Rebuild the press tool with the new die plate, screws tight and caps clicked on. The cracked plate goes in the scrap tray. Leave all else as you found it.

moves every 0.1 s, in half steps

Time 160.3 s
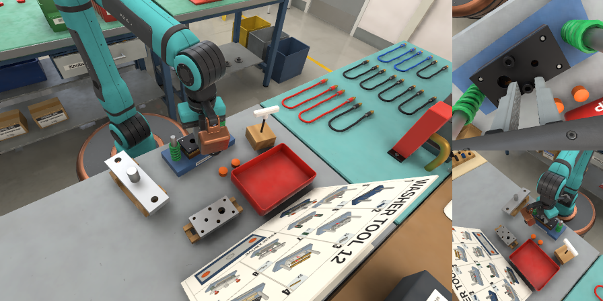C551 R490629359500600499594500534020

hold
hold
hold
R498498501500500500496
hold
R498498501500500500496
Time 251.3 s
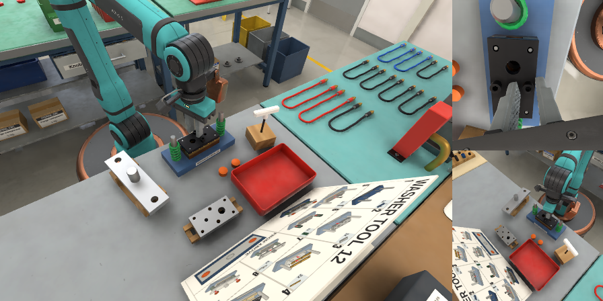C551 R484629367501600500417501556021

R498498501500580500500
R498498501500580500500
R498498504500580500500
R498498504500580500500
R499498503500580500500
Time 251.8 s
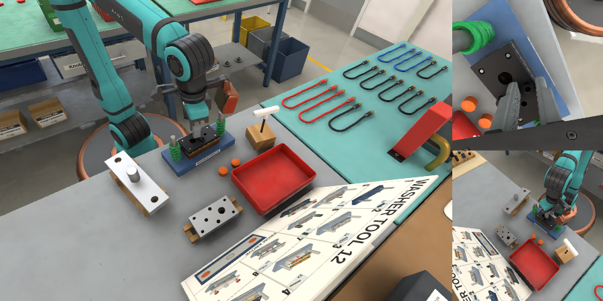C551 R484629367501600500461500592021

R498498501500580500500
R500498500500580500500
R498498501499580498500
R498498501499580498500
R499498503500580500500
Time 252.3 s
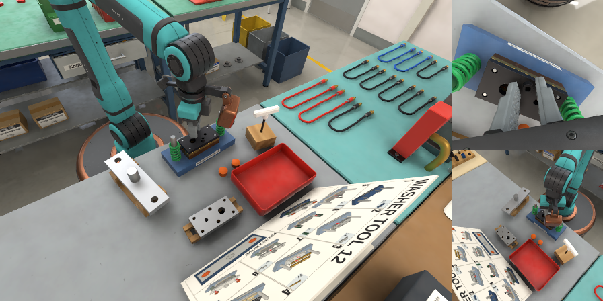C551 R484629367501600499524500597021

R499498503500580500500
R498498501500578500500
R498498501500578500500
R498498501500580500500
R498498501500580500500
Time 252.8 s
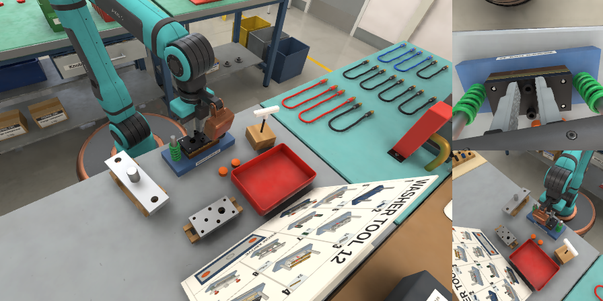C551 R484629367501600500573500568021

R498498501498580501500
R498498501498574501500
R499498503500552500500
hold
hold
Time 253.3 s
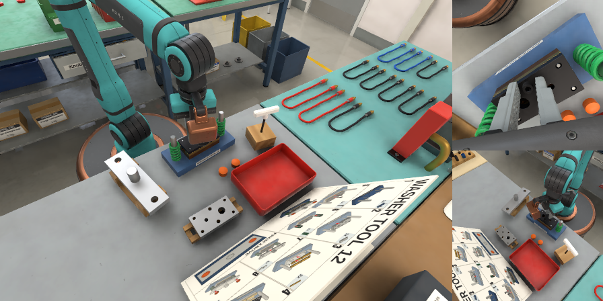C551 R484629367500600499596500528021

hold
R500498500
hold
hold
hold
R499498503500500500496
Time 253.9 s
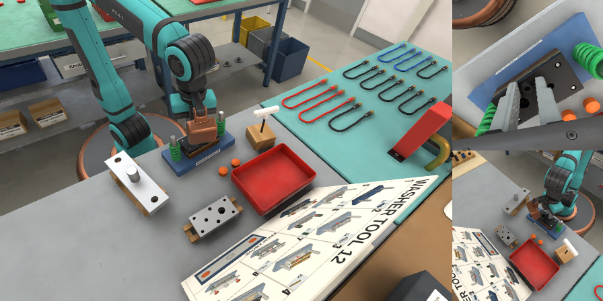C551 R484629366500600499596500528020

hold
R498498501500500500496
R498498501
R498498501500500500497
hold
R498498501500500500497
R498498501500500500497
R498498501500500500497
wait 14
R498498501500492500500
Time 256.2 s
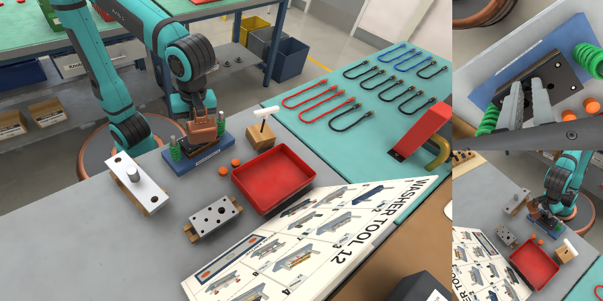C551 R484629366500600500596500528012

R498498501500464500500
R499498503500432500500
R499498503497408499500
R499498503499398498500
R498498501500396500500
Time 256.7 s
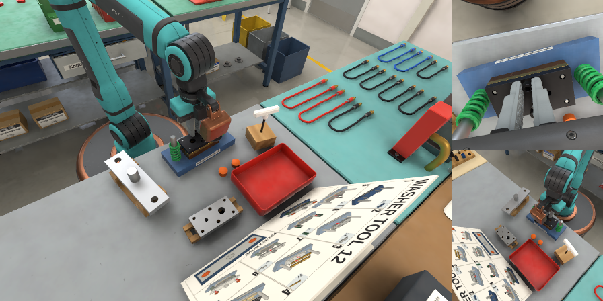C551 R484629367500600499579500562012

R498498501500396500500
R498498501500398500500
R498498501500398500500
R498498501500398500500
R498498501500396500500
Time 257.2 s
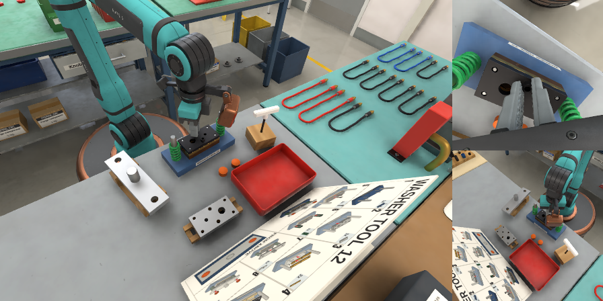C551 R484629367501600499508501600012

R498498501500396500500
R498498501500396500500
R498498501500398500500
R498498501500398500500
R498498501500398500500
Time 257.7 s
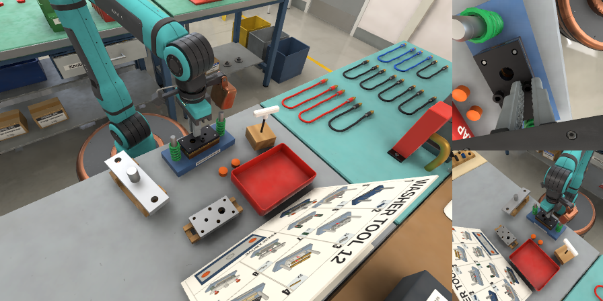C551 R484629367501600500438501579012

R498498501500396500500
R498498501500396500500
R498498501500396500500
R498498501500398500500
R498498501498398501500
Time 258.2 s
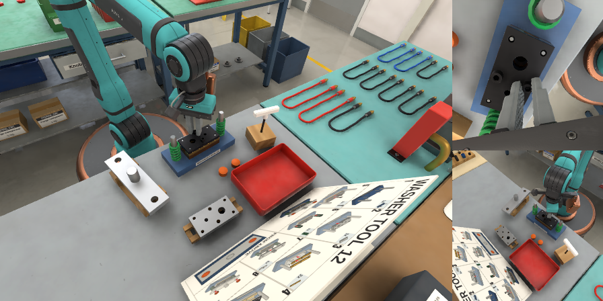C551 R484629367501600501401501515012

R498498501498406501500
R498498501498434501500
R498498501500464500500
hold
R498498501500498500500
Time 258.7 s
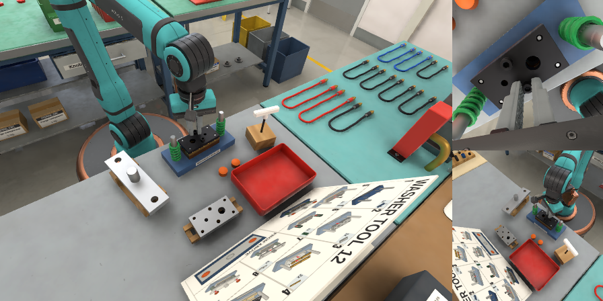C551 R484629367500600501404501471012

hold
R498498501500500500500
hold
R498496501
hold
hold
R498498501
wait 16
R498498501500500500509
hold
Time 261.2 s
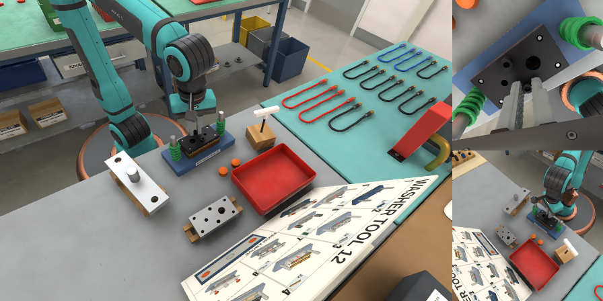C551 R484629367500600501404501471021

hold
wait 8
R498498501500506500500
R499498503500528500500
R499498503500554500500
R501498502500572500500
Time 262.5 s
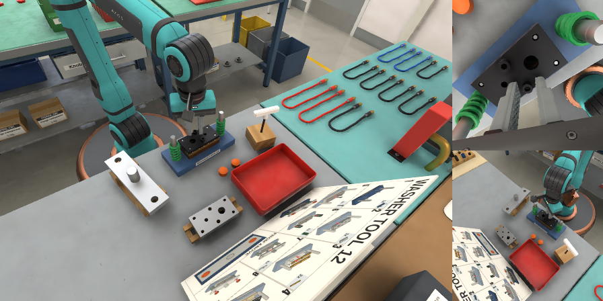C551 R484629367500600501401501483021

R500498500500578500500
R500498500500580500500
R498498501500580500500
R498498501499580498500
R498498501499580498500
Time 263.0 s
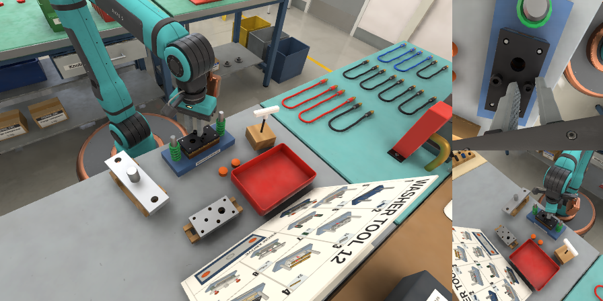C551 R484629367501600501408500540021

R498498501499580498500
R498498501500580500500
R497498502500580500500
R498498501500580500500
R498498501500580500500
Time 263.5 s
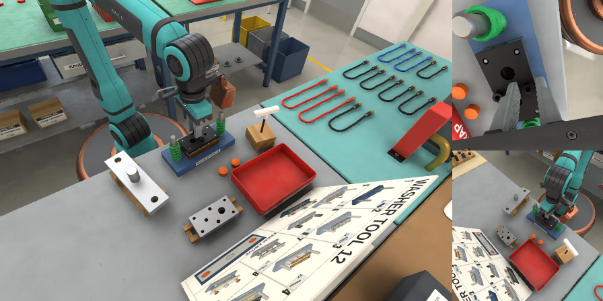C551 R484629367501600500445501584021

R499498503500580500500
R499498503500580500500
R499498503500580500500
R498498501500580500500
R500498500499580498500
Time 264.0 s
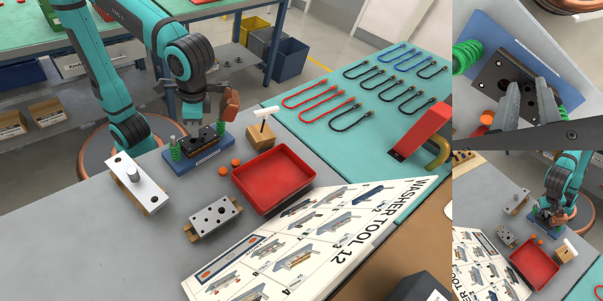C551 R484629367501600500500500600021

R500498500499580498500
R498498501500580500500
R498498501500580500500
R499498503500578500500
R499498503500578500500
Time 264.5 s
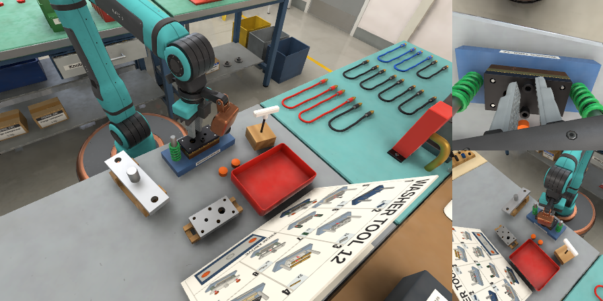C551 R484629366501600499555500583021

R499498503500580500500
R498498501500580500500
R498498501500580500500
R498498501500574500500
R499498503500552500500
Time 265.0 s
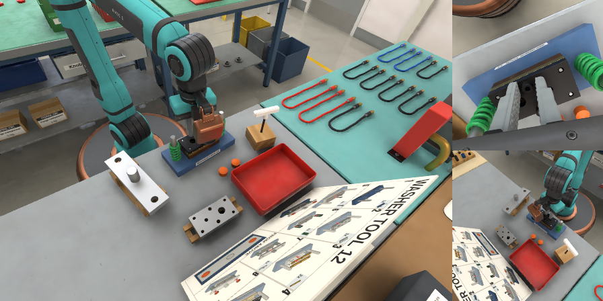C551 R484629366500600499592500540021

hold
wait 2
R498498501
hold
hold
R498498501498500501496
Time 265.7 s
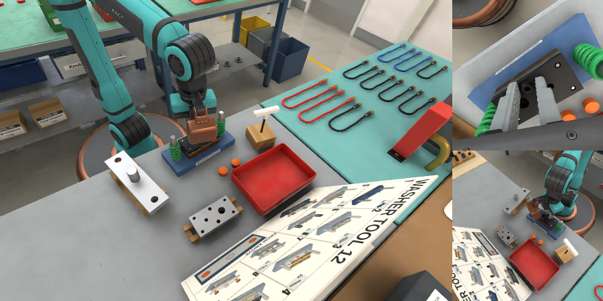C551 R484629367500600499596500529021

hold
R498498501500500500496
hold
R498498501500500500496
hold
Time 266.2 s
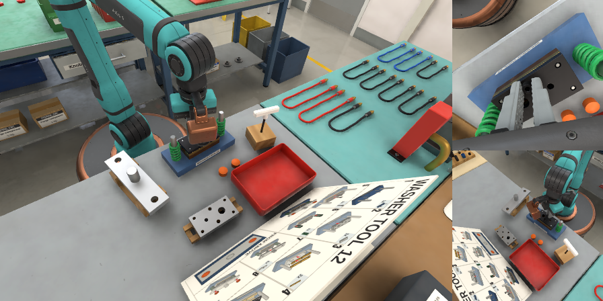C551 R484629367500600499596500529013

R498498501500500500497
hold
R498498501500500500497
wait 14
R498498501500492500500
R498498501500464500500
R498498501500432500500
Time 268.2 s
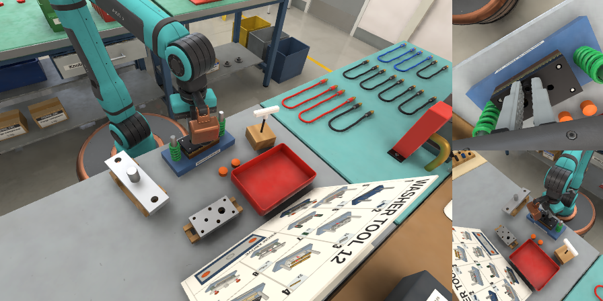C551 R484629367500600499592500538012

R498498501500408500500
R498498501500398500500
R498498501500396500500
R498498501499396498500
R498498501499398498500
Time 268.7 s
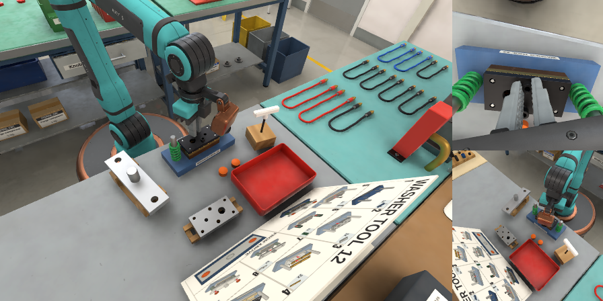C551 R484629367501600499543500590012

R498498501500398500500
R498498501500398500500
R498498501500396500500
R498498501500396500500
R498498501500396500500
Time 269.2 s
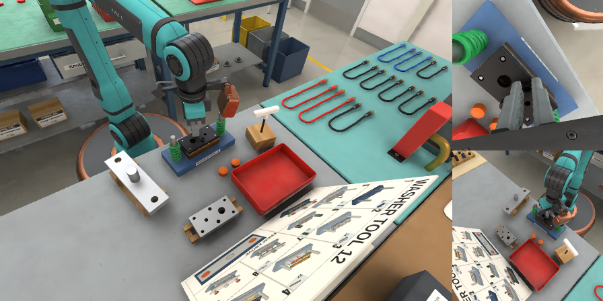C551 R484629367501600500470501596012

R498498501500398500500
R498498501500398500500
R498498501500398500500
R498498501500396500500
R498498501500396500500
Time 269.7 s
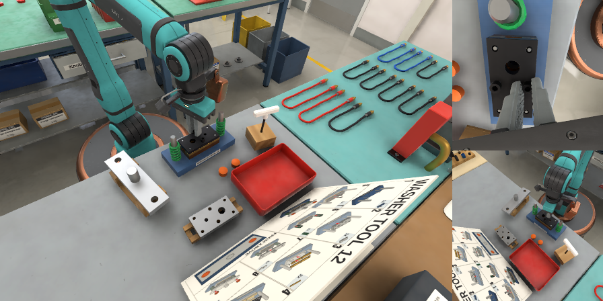C551 R484629367501600501413501550012

R498498501498396501500
R498498501498398501500
R498498501500398500500
R498498501500404500500
R498498501500434500500
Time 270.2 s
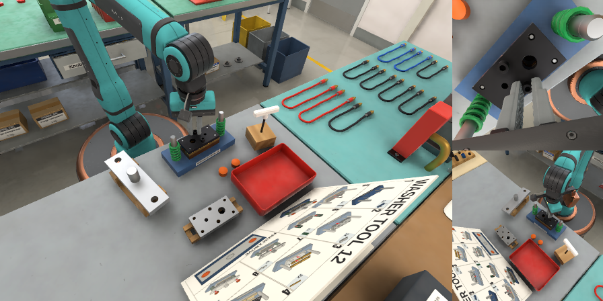C551 R484629367501600501402501480012

hold
R498498501500490500500
hold
R498498501500500500497
R498498501500500500500
hold
R498496501
hold
hold
R498498501
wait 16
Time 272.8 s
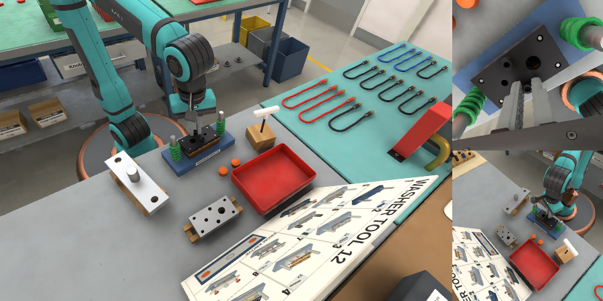C551 R484629367501600501404501471012

R498498501500500500509
hold
hold
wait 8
R499498503500500500496
hold
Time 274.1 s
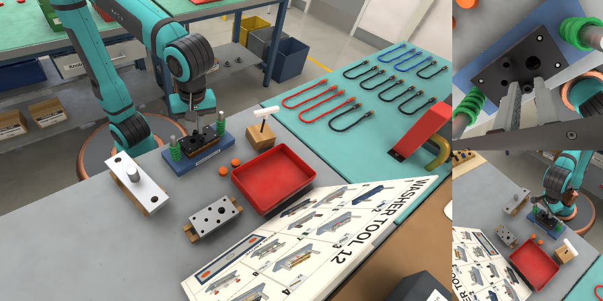C551 R484629367500600502404501471017

R498498501500500500496
R498498501
R498498501500500500496
hold
R498498501500500500497
hold
R498498501500500500497
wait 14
R498498501500500500508
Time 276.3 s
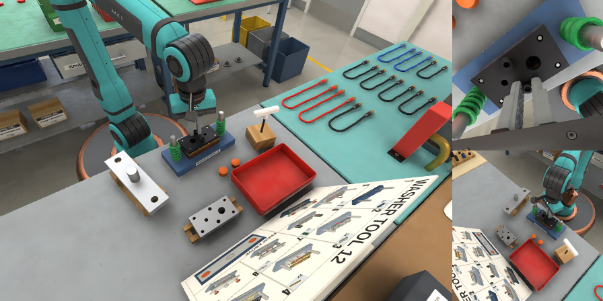C551 R484629367500600502404501471012

hold
hold
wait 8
R498498501500506500500
R499498503500528500500
R499498503500554500500
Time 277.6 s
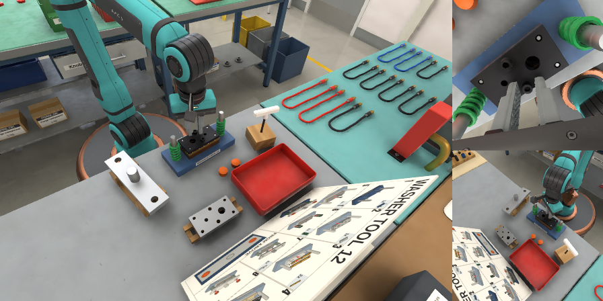C551 R484629367500600502403501475020

R499498503500572500500
R498498501500578500500
R500498500500580500500
R500498500500580500500
R498498501500580500500
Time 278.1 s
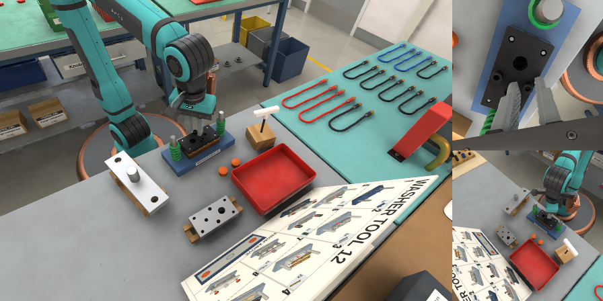C551 R484629367501600501404500529020

R498498501501580502500
R497498502501580502500
R498498501500580500500
R498498501500580500500
R498498501500580500500
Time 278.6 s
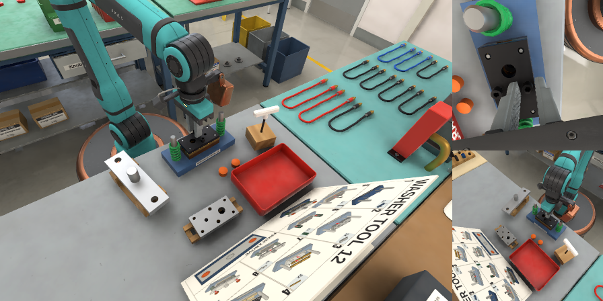C551 R484629367501600501436500577020

R499498503502580499500
R499498503500580500500
R499498503500580500500
R498498501500580500500
R498498501500580500500
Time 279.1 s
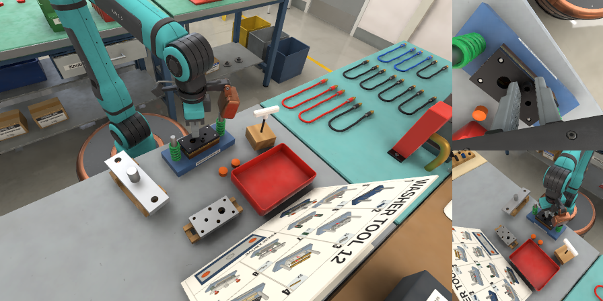C551 R484629367501600501488499599020

R498498501500580500500
R498498501500580500500
R498498501500580500500
R498498501501580502500
R499498503501578502500
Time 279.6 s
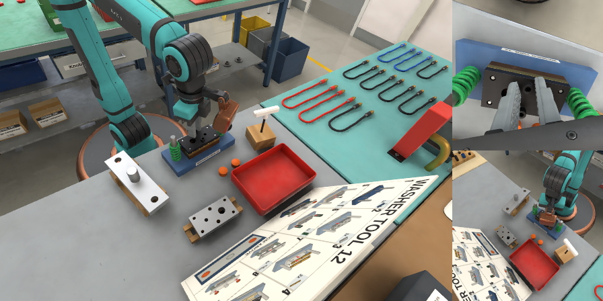C551 R484629367502600501545499589020

R501498502501578502500
R501498502500580500500
R500498500500580500500
R498498501500580500500
R498498501500574500500
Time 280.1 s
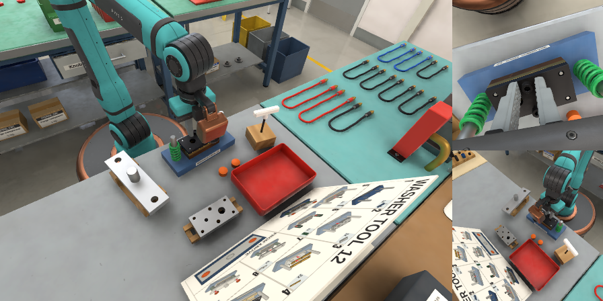C551 R484629367502600501587498550020

R498498501500552500500
hold
hold
hold
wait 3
R499498503500500500496
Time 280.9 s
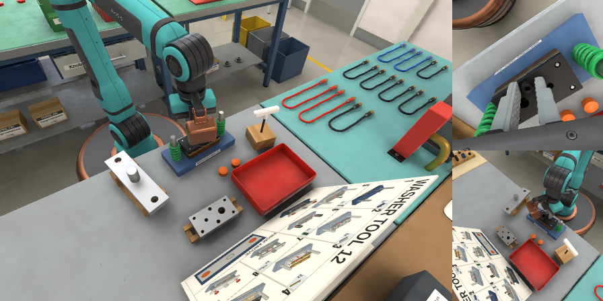C551 R484629366502600500596498529020

hold
R499498503500500500496
R498498501
R498498501500500500497
hold
R498498501500500500497
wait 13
R498498501500498500500
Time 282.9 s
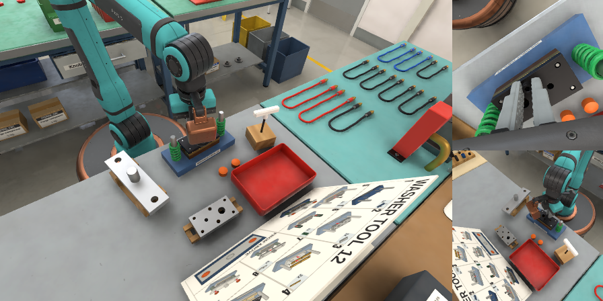C551 R484629367501600500596499529012

R498498501500486500500
R498498501500474500500
R498498501500464500500
R498498501500460500500
R498498501499460498500
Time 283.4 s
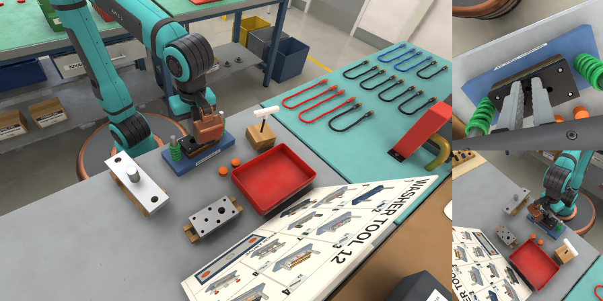C551 R484629367501600501588499548012

R498498501499460498500
R498498501499460498500
R498498501498460501500
R498498501498460501500
R499498503500460500500
